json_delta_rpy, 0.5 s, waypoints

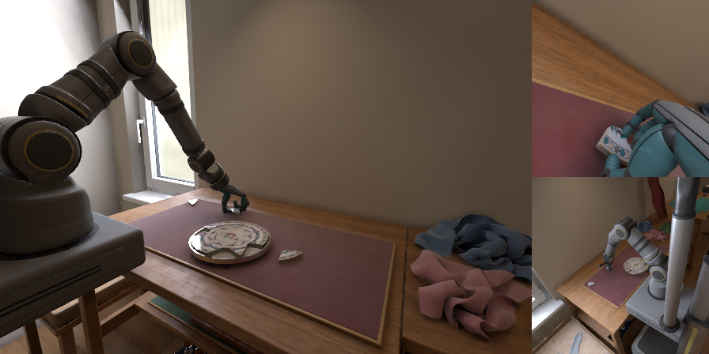R 530 -56 793, 0 0 -100, 79 -62 0, 14, tips 14 21 90, 14 58 91, 5 37 56. Base. Camera -101 -534 1096, 85 49 -22, 50 -87 1

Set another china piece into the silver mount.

{"arm": {"position": {"x": -1.4, "y": 1.0, "z": 23.4}, "grip": 0.00, "thumb": {"thumb_x": 0.0, "thumb_y": 3.9, "thumb_z": -1.0}, "index": {"index_x": 1.0, "index_y": -5.0, "index_z": -0.9}, "middle": {"middle_x": 0.0, "middle_y": 1.0, "middle_z": -2.9}}}
